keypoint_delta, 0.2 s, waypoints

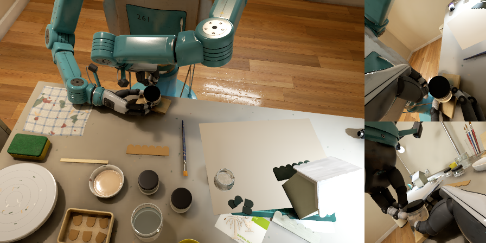R -72 693 547, 87 21 45, 47 -6 -88, 41, tips 15 21 124, 20 79 126, 4 75 125. L -67 658 574, 2 100 2, -81 3 -58, 0, tips 17 -56 117, 20 -62 124, 5 -47 124. Camera 1485, 6 83 55, 100 -8 0

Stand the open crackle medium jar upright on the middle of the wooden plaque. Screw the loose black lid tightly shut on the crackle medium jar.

R503499501504500491491502520t500500500i500489499m500497500 L501504503494500495502500501t501493497i500515495m500504498
